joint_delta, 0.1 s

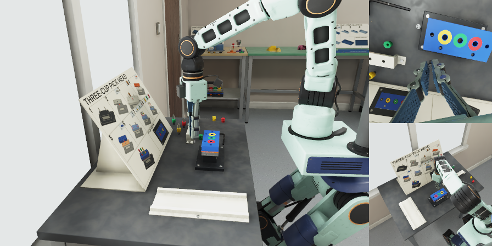R joints 111 -34 103 114 38 63 -48, 438 66 931, -1 0 -100, -40 92 0, 9. Torso joints 280. Camera 389 923 1314, 9 -92 -38, -100 -8 -2

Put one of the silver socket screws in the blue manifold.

R499501497496497506502491
